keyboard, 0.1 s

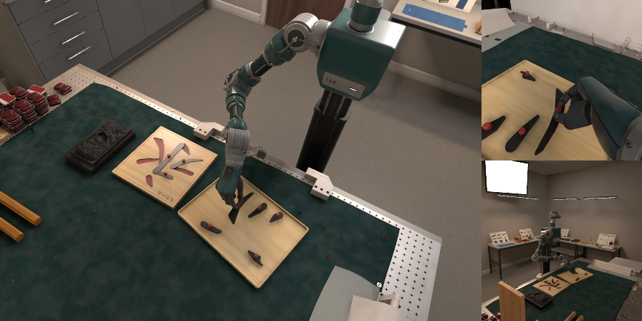R 52 939 552, 30 91 -27, -56 -6 -83, 1, tips 15 35 124, 16 58 126, 6 44 68, -10 41 61, -22 40 55. Base. Camera 1811, 5 78 62, 100 -7 0

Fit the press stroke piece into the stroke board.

> x1
